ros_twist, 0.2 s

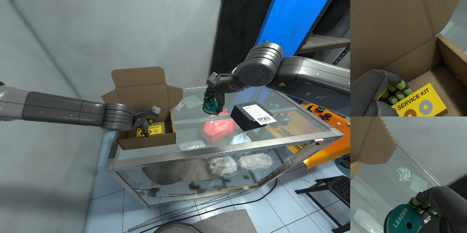R 565 -78 128, 0 0 -100, 91 42 0, 62, tips 15 13 124, 20 94 127, 4 87 125, -12 87 122, -28 89 109. L 499 182 20, 3 -19 -98, -97 -26 2, 60, tips 15 -9 125, 22 -84 126, 4 -85 125, -12 -85 122, -28 -87 109. Base. Head 8 32. Camera 184 13 427, 71 12 -69, 14 -99 -3

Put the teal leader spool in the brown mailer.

right_twist: {linear: {x: -0.002, y: 0.001, z: 0.006}, angular: {x: 0.00, y: 0.00, z: 0.02}}
right_gripper: {position: 0.047}
right_thumb: {thumb_x: 0.000, thumb_y: 0.000, thumb_z: 0.000}
right_index: {index_x: 0.000, index_y: 0.000, index_z: 0.000}
right_middle: {middle_x: 0.000, middle_y: 0.000, middle_z: 0.000}
right_ring: {ring_x: 0.000, ring_y: 0.000, ring_z: 0.000}
right_little: {little_x: 0.000, little_y: 0.000, little_z: 0.000}
left_twist: {linear: {x: 0.000, y: 0.000, z: 0.025}, angular: {x: 0.00, y: 0.00, z: 0.00}}
left_gripper: {position: 0.061}
left_thumb: {thumb_x: 0.000, thumb_y: 0.000, thumb_z: 0.000}
left_index: {index_x: 0.000, index_y: 0.000, index_z: 0.000}
left_middle: {middle_x: 0.000, middle_y: 0.000, middle_z: 0.000}
left_ring: {ring_x: 0.000, ring_y: 0.000, ring_z: 0.000}
left_little: {little_x: 0.000, little_y: 0.000, little_z: 0.000}
cmd_vel: {linear: {x: 0.000, y: 0.000}, angular: {z: 0.00}}
head: {pan: 0.00, tilt: 0.00}
